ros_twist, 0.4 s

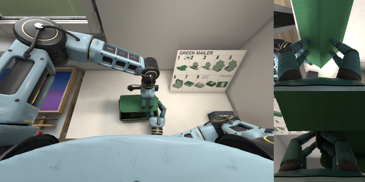R 328 -117 910, 100 -8 2, 7 100 6, 5, tips 18 -13 130, 19 8 130, -19 10 130, -19 -10 131. L 329 -52 958, -17 -1 -99, 99 2 -17, 60, tips 19 37 131, 19 -39 131, -19 -38 131, -19 37 131. Base. Head 0 62. Camera 117 -1 1473, 47 0 -88, 0 -100 0

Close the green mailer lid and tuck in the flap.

right_twist: {linear: {x: 0.000, y: 0.000, z: 0.000}, angular: {x: 0.00, y: 0.00, z: 0.00}}
right_gripper: {position: 0.030}
right_thumb: {thumb_x: 0.000, thumb_y: -0.015, thumb_z: 0.001}
right_index: {index_x: 0.000, index_y: 0.016, index_z: 0.001}
right_middle: {middle_x: 0.000, middle_y: 0.016, middle_z: 0.003}
right_ring: {ring_x: 0.000, ring_y: -0.018, ring_z: 0.000}
left_twist: {linear: {x: 0.000, y: 0.000, z: 0.000}, angular: {x: 0.00, y: 0.00, z: 0.00}}
left_gripper: {position: 0.056}
left_thumb: {thumb_x: 0.000, thumb_y: 0.000, thumb_z: 0.000}
left_index: {index_x: 0.000, index_y: 0.003, index_z: 0.002}
left_middle: {middle_x: 0.000, middle_y: 0.003, middle_z: 0.002}
left_ring: {ring_x: 0.000, ring_y: 0.000, ring_z: 0.000}
cmd_vel: {linear: {x: 0.000, y: 0.000}, angular: {z: 0.000}}
head: {pan: 0.00, tilt: 0.00}
